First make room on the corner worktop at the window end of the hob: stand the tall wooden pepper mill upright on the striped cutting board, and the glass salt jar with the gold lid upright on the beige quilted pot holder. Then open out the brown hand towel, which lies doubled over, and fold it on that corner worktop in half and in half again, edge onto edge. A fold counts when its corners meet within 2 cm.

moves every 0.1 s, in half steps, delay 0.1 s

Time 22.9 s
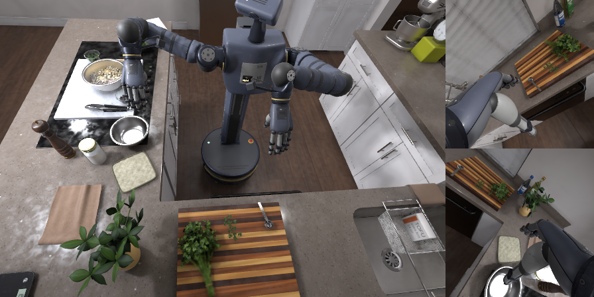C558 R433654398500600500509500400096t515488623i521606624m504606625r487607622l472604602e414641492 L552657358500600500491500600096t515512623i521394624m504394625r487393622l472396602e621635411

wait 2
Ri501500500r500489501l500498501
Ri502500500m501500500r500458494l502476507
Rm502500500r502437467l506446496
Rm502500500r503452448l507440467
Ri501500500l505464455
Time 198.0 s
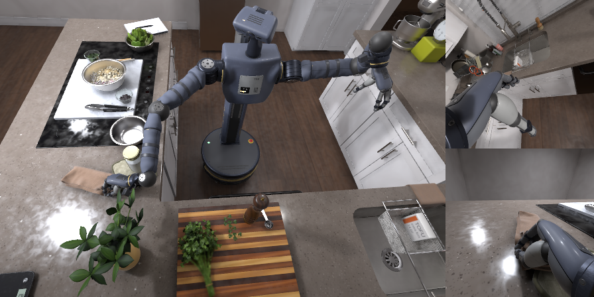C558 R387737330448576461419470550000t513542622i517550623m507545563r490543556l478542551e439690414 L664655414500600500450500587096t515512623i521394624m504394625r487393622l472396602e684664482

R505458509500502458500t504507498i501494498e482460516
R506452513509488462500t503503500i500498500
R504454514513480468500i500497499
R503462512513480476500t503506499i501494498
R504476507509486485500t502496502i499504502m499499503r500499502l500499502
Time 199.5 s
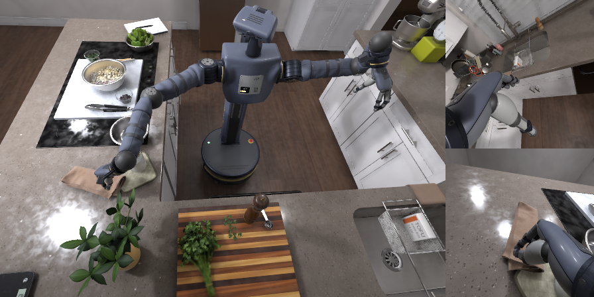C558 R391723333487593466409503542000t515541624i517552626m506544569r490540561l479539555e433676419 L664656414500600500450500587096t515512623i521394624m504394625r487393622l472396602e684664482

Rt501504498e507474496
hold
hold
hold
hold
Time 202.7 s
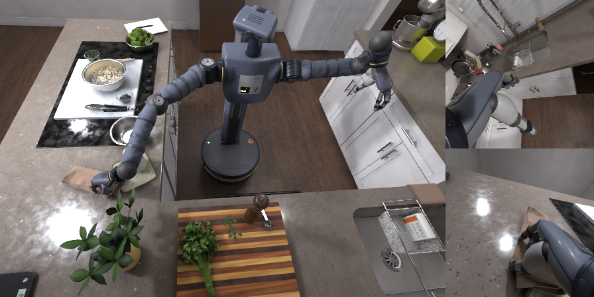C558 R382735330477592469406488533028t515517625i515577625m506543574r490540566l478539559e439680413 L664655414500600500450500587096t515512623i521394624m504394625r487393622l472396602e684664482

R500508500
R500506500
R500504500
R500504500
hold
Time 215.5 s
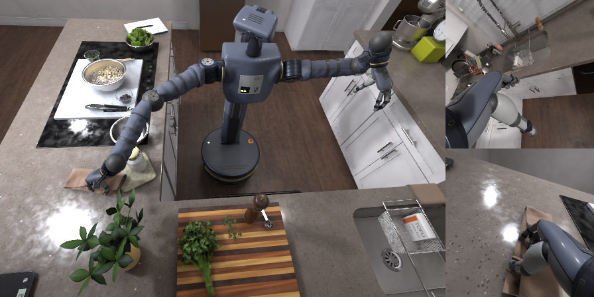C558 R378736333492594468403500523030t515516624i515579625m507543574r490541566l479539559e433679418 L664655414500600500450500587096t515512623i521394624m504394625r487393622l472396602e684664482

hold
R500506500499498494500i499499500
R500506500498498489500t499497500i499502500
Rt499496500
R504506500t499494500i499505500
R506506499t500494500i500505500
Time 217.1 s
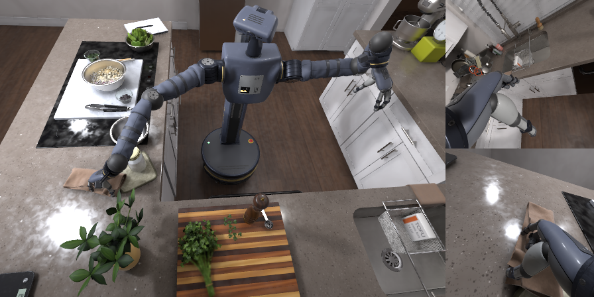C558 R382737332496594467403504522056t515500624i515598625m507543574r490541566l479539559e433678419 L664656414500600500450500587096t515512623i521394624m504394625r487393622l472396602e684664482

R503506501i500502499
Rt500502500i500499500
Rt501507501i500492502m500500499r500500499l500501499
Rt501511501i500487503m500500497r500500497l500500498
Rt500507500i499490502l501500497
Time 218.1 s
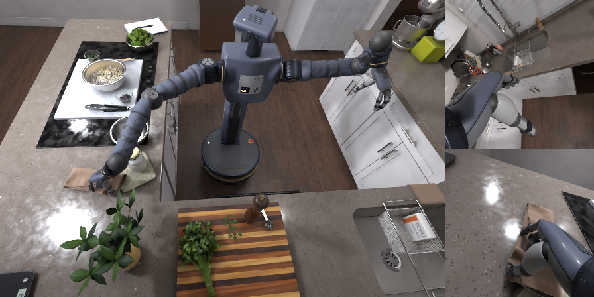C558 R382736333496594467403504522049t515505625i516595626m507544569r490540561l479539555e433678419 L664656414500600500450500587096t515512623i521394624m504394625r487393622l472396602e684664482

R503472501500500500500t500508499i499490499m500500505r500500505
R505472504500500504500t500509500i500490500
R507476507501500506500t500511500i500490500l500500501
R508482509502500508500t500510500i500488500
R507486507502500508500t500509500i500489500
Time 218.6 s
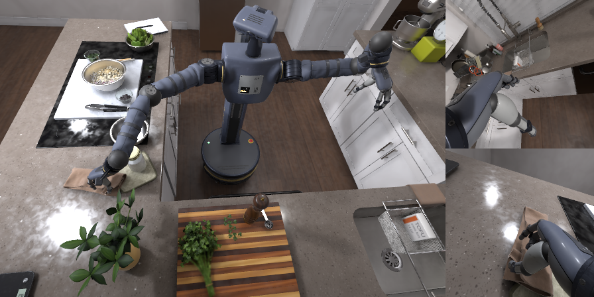C558 R383729334493595468402500522028t515518625i515579626m506544574r490540566l479539560e430674422 L664655414500600500450500587096t515512623i521394624m504394625r487393622l472396602e684664482

R507488507502500508500t500508500i500488500
R506492506t500504500i500494500
Rt500503500i500495500
Rt500502499i500495499
Rt501511498i502487497m500500498r500500498l500500498
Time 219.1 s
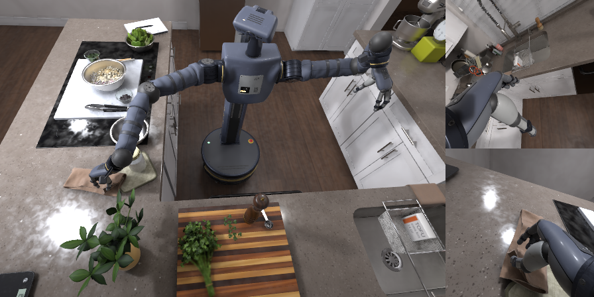C558 R384728335489595469403496522016t515525625i515568626m506544574r490540566l479539560e429673423 L664655414500600500450500587096t515512623i521394624m504394625r487393622l472396602e684664482

Rt500502499i500496499m499500500r499500500l500501500
R500500500t501507498i501493498m500500498r500500499l500500499
Rt500496501i499507501m500500501r500500501l500500501
R498500501499502503500t500495501i499508501
R497498502498508504500
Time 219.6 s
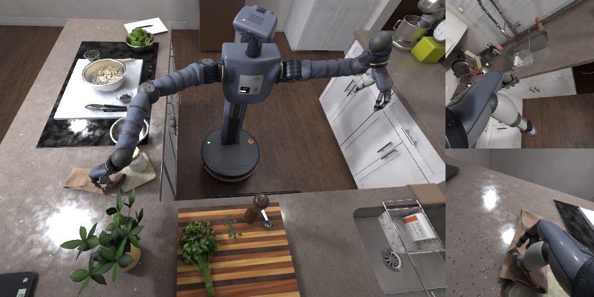C558 R384728335489594469403496523010t515528624i516565625m506544574r490540566l478539559e429673423 L664655414500600500450500587096t515512623i521394624m504394625r487393622l472396602e684664482

R494498506498512504500t499495501i499506501
R494498506497514502500
R496500505497516502500t500496500i500504500
R498500504495516503500
R499500505495514503500t500497500i500503500
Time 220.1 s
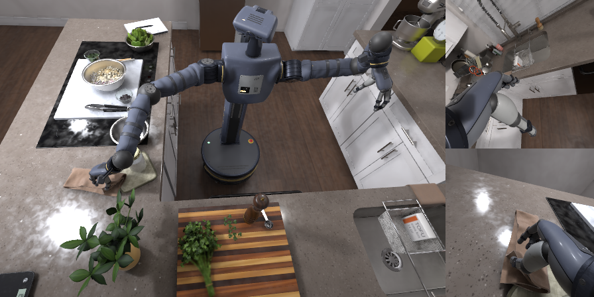C558 R383727336483593468406494534019t515523624i515571625m506544574r490540566l478539559e431673422 L664655414500600500450500587096t515512623i521394624m504394625r487393622l472396602e684664482

R499500505496514500500t500497500i500503500
R499500505496514500500t500496500i500504500
R499500505497514502500
R499500505497514502500e509498488
R499500503498510501500
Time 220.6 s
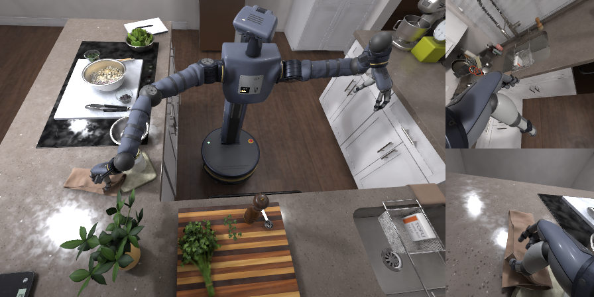C558 R382727337476591467412494547027t515518624i515576625m506544574r490540566l478539559e432674419 L664655414500600500450500587096t515512623i521394624m504394625r487393622l472396602e684664482

hold
hold
hold
R502500499500496500500
R504502495502492499500
R507502493502492499500
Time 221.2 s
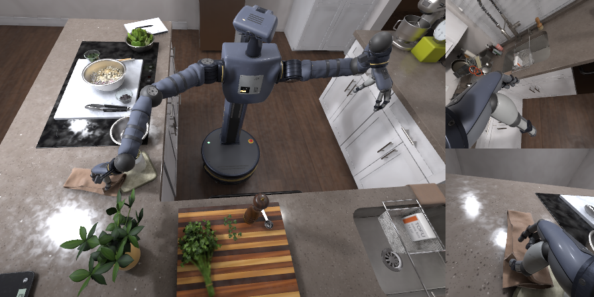C558 R382728337476591467412494547027t515518624i515576625m506544574r490540566l478539559e433673419 L664656414500600500450500587096t515512623i521394624m504394625r487393622l472396602e684664482

R508502490502494499500
R506502491502494499500
R507502493502492499500
R506502494502492499500
R506500494502494499500
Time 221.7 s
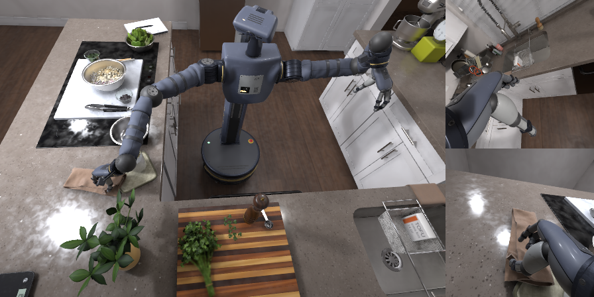C558 R385728335480592467409494541027t515518624i515576625m506544574r490540566l478539559e433673419 L664656414500600500450500587096t515512623i521394624m504394625r487393622l472396602e684664482

R504500495502496499500
hold
hold
hold
R502500499502502499500t500505500i500496500
R506498494503504498500t500506500i500489500
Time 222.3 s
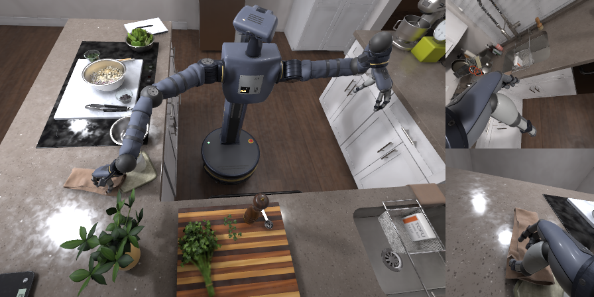C558 R385728334481593467408495539027t515518624i515576625m506544574r490540566l478539559e433674419 L664655414500600500450500587096t515512623i521394624m504394625r487393622l472396602e684664482

R508498490503504498500
R507496489503504498500t500504500i500495500
R505496490503504498500t500504500i500498500
R506498491503502498500t500504500
Rt500501500i500498500
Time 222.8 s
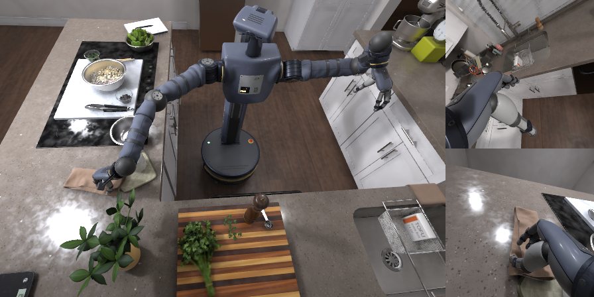C558 R387728332482594471409495542015t515525624i515566625m506543574r490540566l478539559e439675413 L664655414500600500450500587096t515512623i521394624m504394625r487393622l472396602e684664482

R502498499502502499500t501507498i501491498m500500499r500500499l501500499
Rt500503499i500497499m500500501r500499500l501500500
Rt500500501i499502500m500500501r500500501
Ri499505501r500500501
Rt500499501
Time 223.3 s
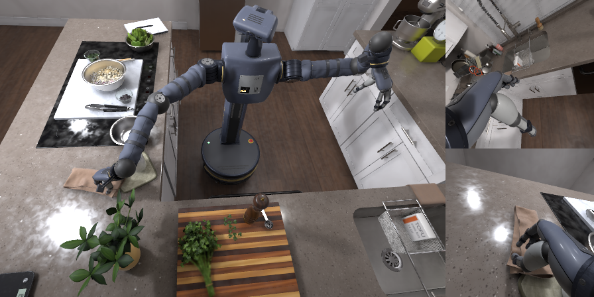C558 R387727331482594473410495543008t515530624i516562624m506543575r490540566l479539559e441676412 L664655414500600500450500587096t515512623i521394624m504394625r487393622l472396602e684664482

R497500502t500504500i500498501
R489502502500496500500t500507500i500496501
R482504504500490500500i501495500
R477504505500488500500t500506500i501493500
R474504504499488498500t500506500i501493500
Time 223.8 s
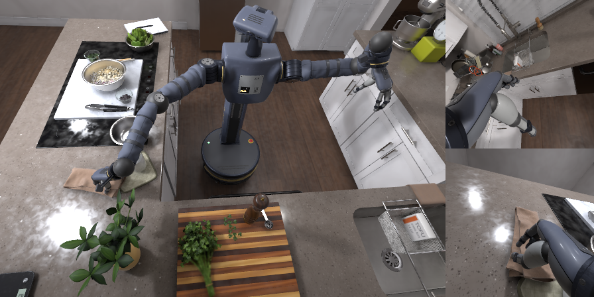C558 R385728332483595472408495540003t515534625i516561626m506544575r490540566l479539559e439676413 L664656414500600500450500587096t515512623i521394624m504394625r487393622l472396602e684664482

R473504502499488498500t500505500i501494500
R476506503500490500500t500506499i501494499
R485510502498494501500i501494498m500500499r500500499
R497516499t501511496i502488496m500500497r500500498l500500498
R504518500t501511496i502488496r500500497l500500497
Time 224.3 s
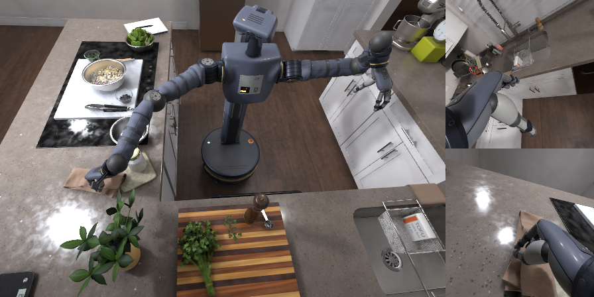C558 R379730333486594470405496531000t515541625i517552626m506544574r490540566l479539559e436677416 L664655414500600500450500587096t515512623i521394624m504394625r487393622l472396602e684664482

R506516499t500504499i500495499m500500497r500500497
R506514499m500500497r500500497l500500497
R509514499m500500497r500500497l500501498
R511512498t501509497i501491497r500501498
R509508499t502517493i503484493m500500498l500501499
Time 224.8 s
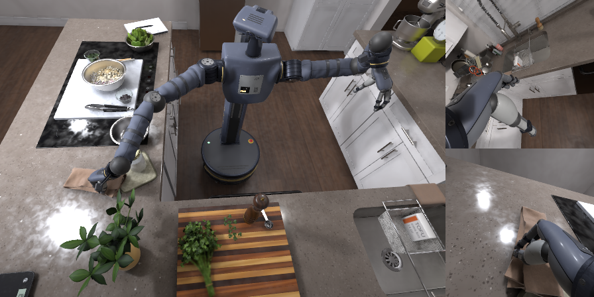C558 R381734332486594470405496531000t515540625i517552626m506544569r490540561l479540555e436678416 L664655414500600500450500587096t515512623i521394624m504394625r487393622l472396602e684664482

R509506499t503523490i504478489m500500497r500501498l500501498
R508504498i504478490m500500497r500501497
Rm500500497l500501498
Rr499501498l500501498
Rm500501498r499501498
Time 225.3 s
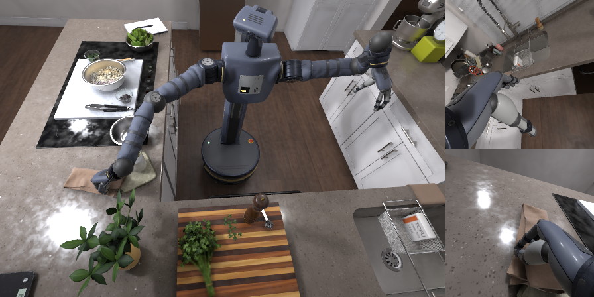C558 R383736332486594470405496531000t514542624i517551625m506544565r490542558l478541553e436679416 L664655414500600500450500587096t515512623i521394624m504394625r487393622l472396602e684664482

hold
Rr500501499
hold
R503498501
R503496501m500500499e500492500
R504492500e502488499
R508492498
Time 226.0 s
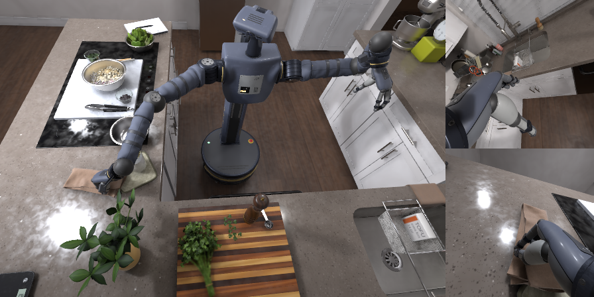C558 R383735332486594470405496531000t514542624i517550625m506545563r490543556l478542551e436678416 L664656414500600500450500587096t515512623i521394624m504394625r487393622l472396602e684664482

R510494496
R508500498t504521491
R508504498
R509508499
R509508499
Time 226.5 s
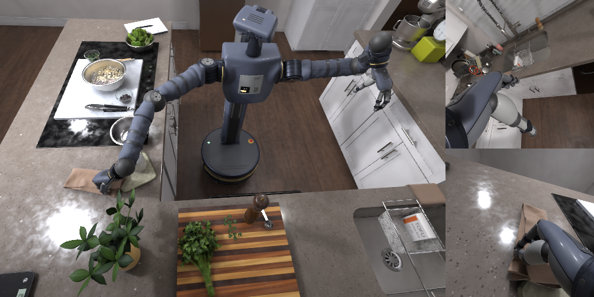C558 R385735331486594470405496531000t514542624i517550625m506545562r490543556l478542551e436677415 L664656414500600500450500587096t515512623i521394624m504394625r487393622l472396602e684663482

R506506499
R504504500
hold
R500500500
hold
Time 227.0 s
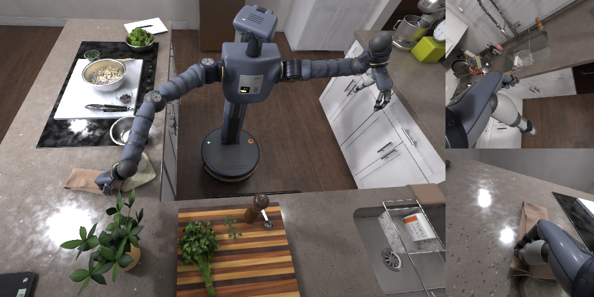C558 R387736331486594470405496531000t514542624i517550625m506545562r490543556l478542551e436677415 L664655414500600500450500587096t515512623i521394624m504394625r487393622l472396602e684663482

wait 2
R500480500502498499500
R499460503502494499500
R498456504501482497500t503512495i502488495m500500503r500499502l501499501
R497466507500470496500t502495499i499505499m500499506r500498506l500499503
R497476507499466494500t501484500i497518500m500501508l501497506
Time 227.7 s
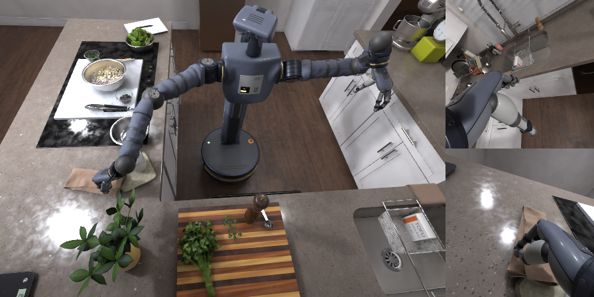C558 R387730331489595470403497525000t514542624i518550625m506545563r490543557l478542551e434674418 L664656414500600500450500587096t515512623i521394624m504394625r487393622l472396602e684663482

R497482507499464494500t501483501i498518501m500499508r500499507l501498506
R496482505500462493500t500488501i498513501m500500502
R496480505500462493500m500500502r500500502
R497484507499464494500m500500502r500500501l500500501
R497488507500464496500m500500502l500500501e480498533
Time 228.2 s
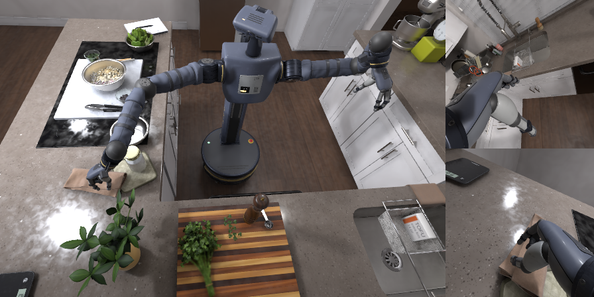C558 R387724332505595469400502491016t515525624i515569626m506544572r490540565l479539559e424672430 L664655414500600500450500587096t515512623i521394624m504394625r487393622l472396602e684663482

R499492505501464495500e486500527
R501498506501464495500m500500501e487500522
R501504506500464496500
R503508505501462497500
R504510507501462497500
